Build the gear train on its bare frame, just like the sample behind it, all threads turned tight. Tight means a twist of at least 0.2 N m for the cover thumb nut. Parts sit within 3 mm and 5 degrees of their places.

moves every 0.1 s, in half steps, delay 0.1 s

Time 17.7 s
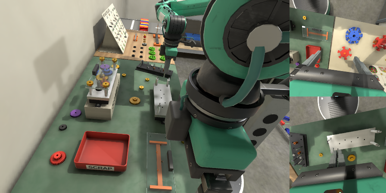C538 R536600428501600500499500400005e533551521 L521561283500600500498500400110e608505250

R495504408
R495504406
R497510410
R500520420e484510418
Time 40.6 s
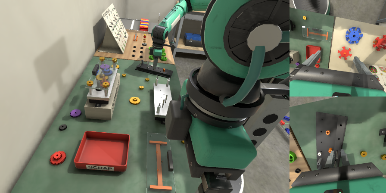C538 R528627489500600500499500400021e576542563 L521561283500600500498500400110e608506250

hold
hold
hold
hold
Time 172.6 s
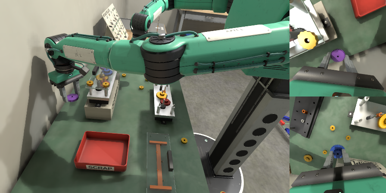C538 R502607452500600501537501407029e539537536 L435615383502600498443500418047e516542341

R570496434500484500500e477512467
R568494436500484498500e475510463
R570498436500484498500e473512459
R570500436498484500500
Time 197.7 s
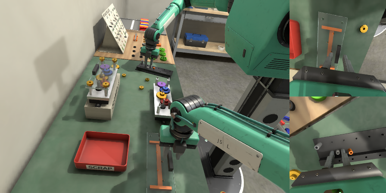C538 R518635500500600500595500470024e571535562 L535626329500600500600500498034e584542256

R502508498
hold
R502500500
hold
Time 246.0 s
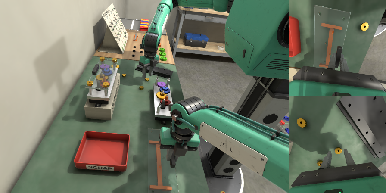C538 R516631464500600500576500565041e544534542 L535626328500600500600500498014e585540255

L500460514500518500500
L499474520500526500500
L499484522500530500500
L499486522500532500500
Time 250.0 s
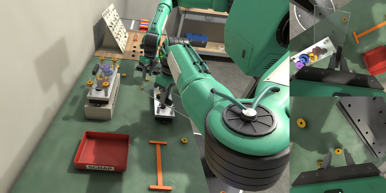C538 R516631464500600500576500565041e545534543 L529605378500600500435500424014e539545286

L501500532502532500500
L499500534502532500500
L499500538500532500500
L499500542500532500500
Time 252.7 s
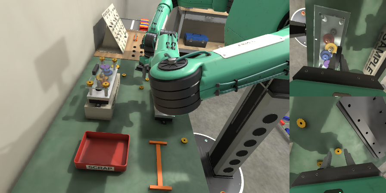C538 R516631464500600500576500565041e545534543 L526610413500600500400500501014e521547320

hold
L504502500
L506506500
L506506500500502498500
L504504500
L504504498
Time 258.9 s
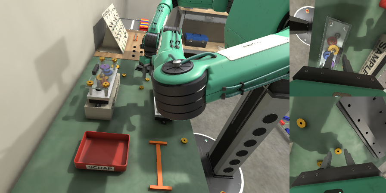C538 R516631464500600500576500565041e545534543 L529605408500600500401500487031e523546315

L519500461500466500500
L519500461500466500500
L517500461498466500505
L515498462498466500500
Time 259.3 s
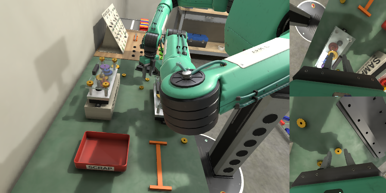C538 R516631464500600500576500565041e544534542 L533606400500600500407500463031e526547307

L517498463500468500500
L519500463500468500500
L519502461500466500500
L517502463500466500500
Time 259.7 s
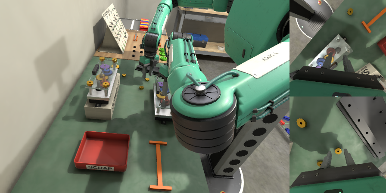C538 R516631464500600500576500565041e544534542 L536606392500600500419500441036e531548300

L517502463500466500500
L517504463500466500500
L515504462500468500504
L517508463500468500500
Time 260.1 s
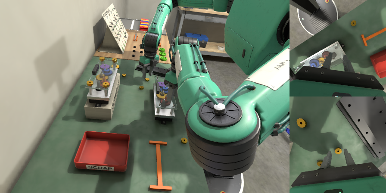C538 R516631464500600500576500565041e544534542 L539606384500600500437500423036e537550292

L519510465500466500500
L519512467500466500500
L517512465500466500500e529500467
L517510467500468500500e529498469
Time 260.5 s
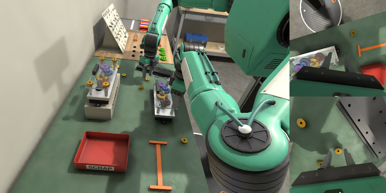C538 R516631464500600500576500565041e544534542 L543609377501600500458500409040e544551284

L517510467500468500500e533502471
L519512467500466500500e535504471
L519514465498466500500e537502469
L517514465498468500500e537500471
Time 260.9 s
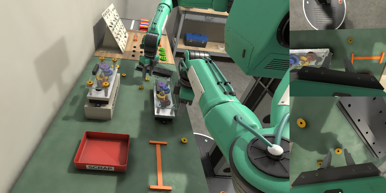C538 R516631464500600500576500565041e544534542 L546611370501600500481500402040e551551277

L517512467500468500505e537498469
L519512467500466500500
L519510465500466500500
L517514465500466500500
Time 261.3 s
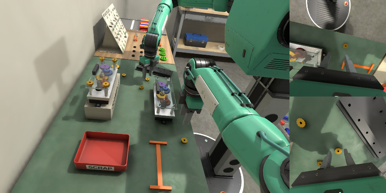C538 R516631464500600500576500565041e544534542 L550614362501600500506500400045e559551271

L515520470500468502500
L511534478500480500500
L508548484500492500500
L506552490500498500503
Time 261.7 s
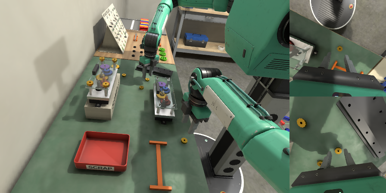C538 R516631464500600500576500565041e544534542 L553619356501600500527500404045e567551266

L506546494
L506536496500500500495
L504526498
hold
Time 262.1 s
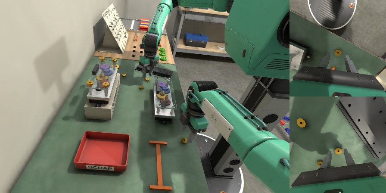C538 R516631464500600500576500565041e544534542 L553629354501600500528500404044e570555265

L502504500
hold
hold
hold
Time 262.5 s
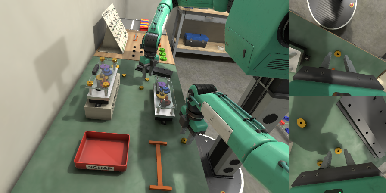C538 R516631464500600500576500565041e544534542 L554631354501600500528500404042e571555265

hold
L502498502
L500498504
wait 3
R504502500500494500503
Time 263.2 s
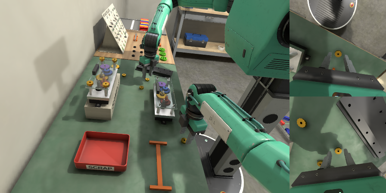C538 R516631464500600500576500565041e544534542 L553631355501600500528500404042e570556266

R506506500502490500495
R506510500502486502500
R506514498500486502500
R506516500
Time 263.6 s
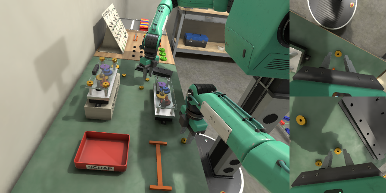C538 R517632464500600501571500570036e544535542 L553631355501600500528500404042e570556266

R504516502500498500500
R502516502
R502514500
R502508500
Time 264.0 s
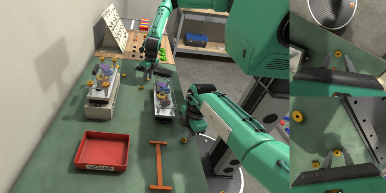C538 R517636464500600500569500573036e544537541 L553631355501600500528500404042e570556266

R502504500
hold
hold
hold
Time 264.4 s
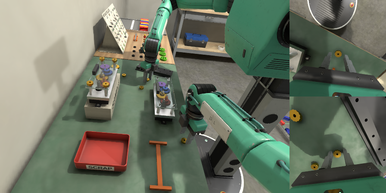C538 R517638464500600500569500572036e544538541 L553631355501600500528500404042e570556266

R502498500500500500464
hold
hold
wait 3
R500494500
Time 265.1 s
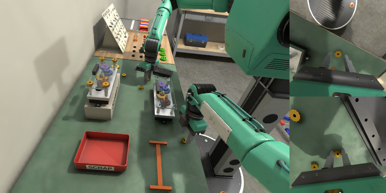C538 R517638464500600500569500572025e544538541 L553631355501600500528500404042e570556266

R500490498
R502486500
R502484502500498500500
R502482502500494500500
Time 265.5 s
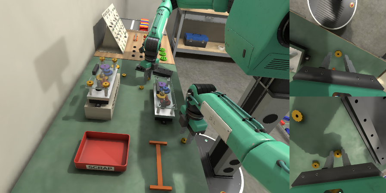C538 R517636463500600500569500573025e544537541 L553631355501600500528500404042e570556266

R504480500500488500500
R506474498500480500500
R508468498500474500500
R508462500500470500500
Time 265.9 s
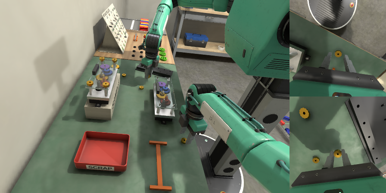C538 R518631463500600500560500580025e544534542 L553631355501600500528500404042e570556266

R510458498500466500500
R508456496500464500500
R508458496500462500500e496468498
R512462494500462500500 L502498500
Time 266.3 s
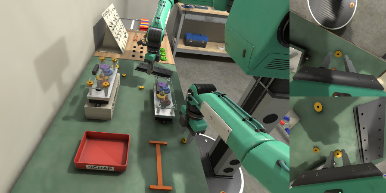C538 R519622463499600500538500592025e544529543 L553631355501600500528500404042e570556266

R518466487500464500500
R522474483500464498500
R521478481500464500500
R521482479500464500500
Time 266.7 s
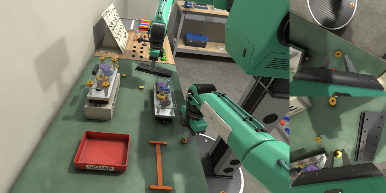C538 R523616460500600500511500599025e544524543 L553631355501600500528500404042e570555266

R523484479500464500500
R523482481500464500500
R523480481500464500500
R523482479500462500500
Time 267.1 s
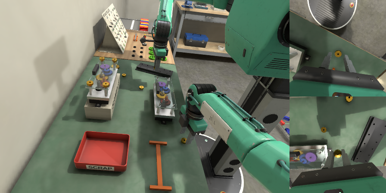C538 R527612456499600500485500599025e541522541 L553631354501600500528500404042e570555266

R523482479500462500500e483482480 Le498502500
R523482481500464500500
R523484481500464498500
R523486481500464498500
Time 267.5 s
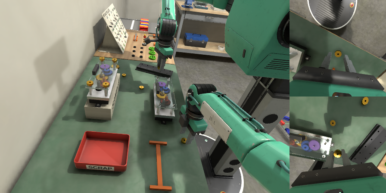C538 R532609451500600500458500591025e539518537 L553631354501600500528500404042e570556266

R521490479500464500500
R523496479500464500500
R523498479500464500500
R523498479500464500500
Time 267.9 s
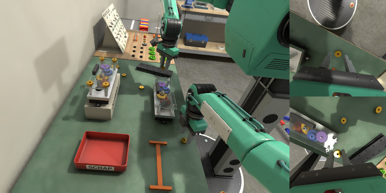C538 R536607447500600501435500576025e535517533 L553631354501600500528500404042e570556266

R525498479500464500500
R525500481500462500500
R523500481500464500500
R519502481498468500500
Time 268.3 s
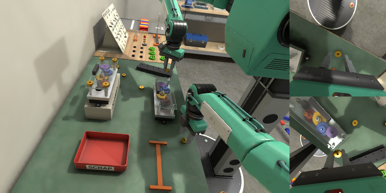C538 R541607443500600501417499556025e532517528 L553631354501600500528500404042e570556266

R518504485498470500500
R512512492500474500500e489500480
R506518496500480500500e490502484 Le494496502
R502518498500486500500
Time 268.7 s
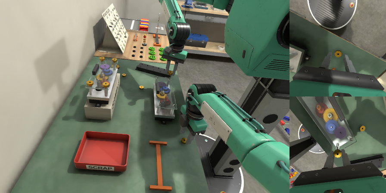C538 R544610440500600500407500537025e529517523 L553631355501600500528500404042e570556266

R502514500500490500500
R502512502
hold
hold
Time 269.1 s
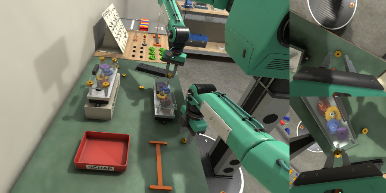C538 R544612439500600500405500532025e528518522 L553631354501600500528500404042e570555266

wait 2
R502502502
R502504502
R502504502
hold
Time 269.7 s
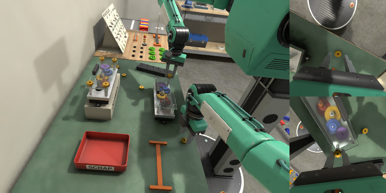C538 R544613440500600500405500532025e528519522 L553631354501600500528500404042e570555266

R502500500
R502502500
R502504500
R502504500
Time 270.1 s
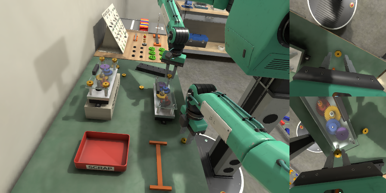C538 R544614439500600500405500532025e528519522 L553631354501600500528500404042e570555266

R502502502
hold
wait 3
R504502500
R504504500
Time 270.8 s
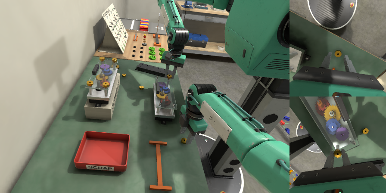C538 R544614440500600500405500532025e528519522 L553631354501600500528500404042e570555266

R502504502
R504504502
hold
hold
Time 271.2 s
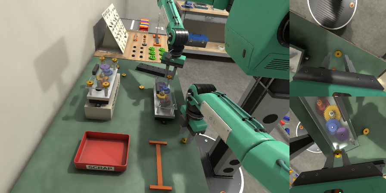C538 R544615439500600500405500532025e528520522 L553631354501600500528500404042e570555266

hold
hold
hold
hold
hold
R504502502
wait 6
R504502502500522500500
R504502502500550500500
R504502502500578500500
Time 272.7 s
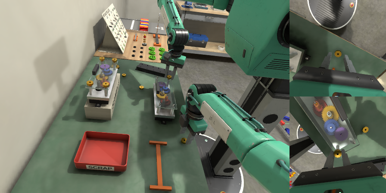C538 R544615439500600500409500542025e528521522 L553631354501600500528500404042e570555266

R504502502500594500500
R504502500500604500500
R504502500500606500500
R504502500500606502500
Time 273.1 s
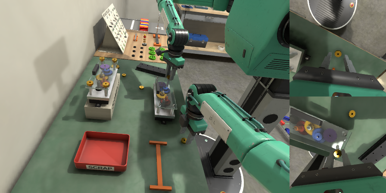C538 R544615439500600500456500590025e530527525 L553631354501600500528500404042e570555266

R504502500500606502500
R504502500500608500500e512534510
R504500500500606500500e512532510
R504500500500606500500e512534510
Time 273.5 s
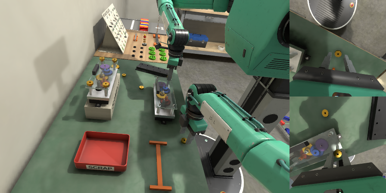C538 R544615439499600501532500595025e533535528 L553631354501600500528500404042e570555266

R504500500500608500500e514536510
R504500500498608500500e514536510
R502502500498606500500e516536510
R502500500500606500500e516536508
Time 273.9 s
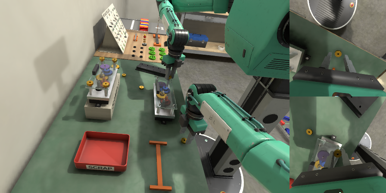C538 R544615439499600501589500545025e536542529 L553631354501600500528500404042e570555266

R502500500500604500500e516534506
R502500502500588500500e514528506
R502500502500566500500
R502500502500536500500
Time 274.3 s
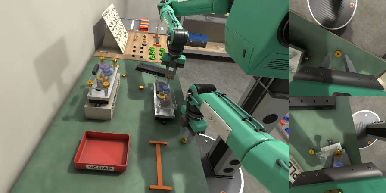C538 R544615439500600501598500479025e539549531 L553631354501600500528500404042e570555266

hold
hold
R504500502500522502500
R504500502500548502500
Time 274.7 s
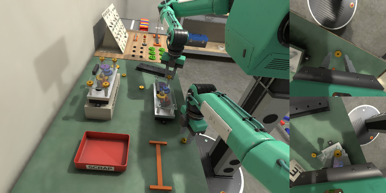C538 R544615439500600501595500467025e540550531 L553631354501600500528500404042e570555266

R504500502500574500500
R504500502500590500500
R504500504498598500500e516528506
R504500504498600500500e518528505
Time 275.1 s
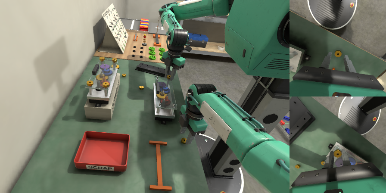C538 R544615439500600501563501422025e542556531 L553631354501600500528500404042e570555266

R504500504500602500500e520532503
R504500504500602500500e520532501
R504498504500602500500
R504498504500600500500
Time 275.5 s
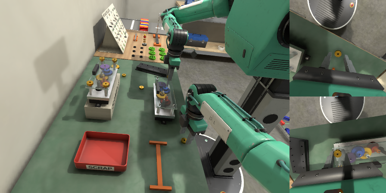C538 R544615439500600500493500400025e546562532 L553631354501600500528500404042e570555266

R504498504500600500500
R504498504500602500500
R504498506500602500500e522530497
R504498506500598500500e520528497
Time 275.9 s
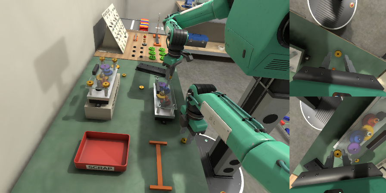C538 R544615439500600500428500431025e551570532 L553631354501600500528500404042e570555266

R506498506500582500500e520526495
R506498506500562500500e516522496
R506498506500536500500e510512498
Re504504500
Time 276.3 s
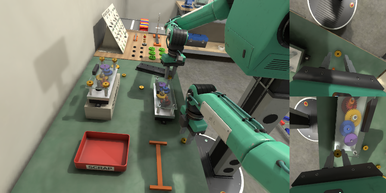C538 R544615439500600500403500478025e554575531 L553631354501600500528500404042e570555266

hold
hold
R504498506502500500515
R504498506502500500511
R504498504
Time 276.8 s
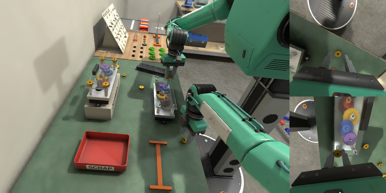C538 R544615440500600500402500480031e555576531 L553631354501600500528500404042e570555266

hold
R502500498500492500500
R502500498500476500500
R502498498500450500500
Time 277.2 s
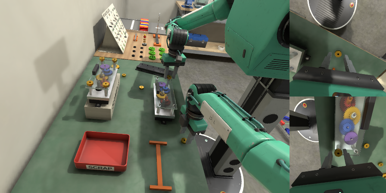C538 R544615440500600500402500478036e555576531 L553631355501600500528500404042e570555266

R500498498500422500500
R500498500500402500500e476460507
R500498500500396500500e474456509
R502498500500396500500e476460507
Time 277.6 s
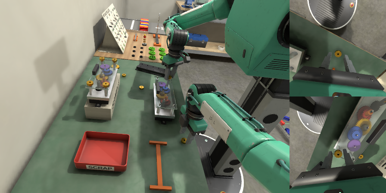C538 R544615440500600501426500432036e551571531 L553631354501600500528500404042e570555266

R502498502500396498500e478464505
R500498502500394498500e480462505
R500500500500396500500e480464503
R502500500500396500500e480466501
